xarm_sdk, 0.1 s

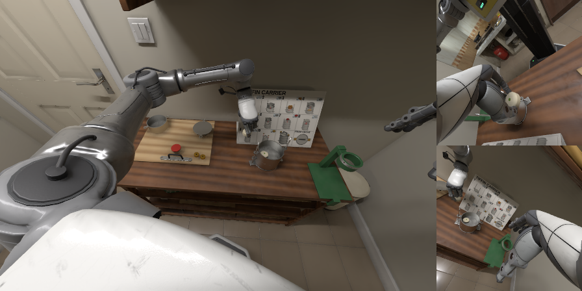R 463 -252 422, 0 0 -100, 97 25 0, 104, tips 9 -10 133, 25 112 135, 7 113 135, -11 113 131. L 597 113 190, 11 -17 -98, 82 57 0, 19, tips 15 -26 134, 17 -75 135, 7 -49 67, -11 -47 60. Base. Head 25 51. Camera 124 32 659, 57 27 -78, 43 -90 0
right.set_servo_cartesian([463.3, -251.5, 422.2, -179.8, 0.0, 104.7])
right.set_gripper_position(850)
right.move_thumb(8.8, -9.9, 133.1)
right.move_index(24.9, 112.3, 134.9)
right.move_middle(6.5, 112.7, 135.3)
right.move_ring(-11.4, 113.1, 131.3)
left.set_servo_cartesian([596.9, 112.7, 190.1, -179.9, 11.8, 124.8])
left.set_gripper_position(159)
left.move_thumb(14.6, -26.2, 133.9)
left.move_index(17.0, -74.9, 135.1)
left.move_middle(7.2, -48.7, 67.4)
left.move_ring(-10.7, -47.0, 60.2)
base.move(0.0, 0.0, 0.0)
head.move(25.2, 51.0)

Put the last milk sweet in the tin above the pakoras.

right.set_servo_cartesian([463.4, -251.6, 422.5, -179.8, 0.0, 104.7])
right.move_index(24.9, 112.2, 134.9)
right.move_ring(-11.4, 113.0, 131.4)
left.set_servo_cartesian([606.8, 59.4, 201.0, -179.9, 12.2, 124.8])
left.set_gripper_position(33)
left.move_thumb(15.4, -36.9, 131.8)
left.move_index(17.2, -65.3, 132.8)
left.move_middle(7.2, -48.4, 67.7)
left.move_ring(-10.7, -46.3, 60.5)
base.move(0.2, -0.1, 0.0)
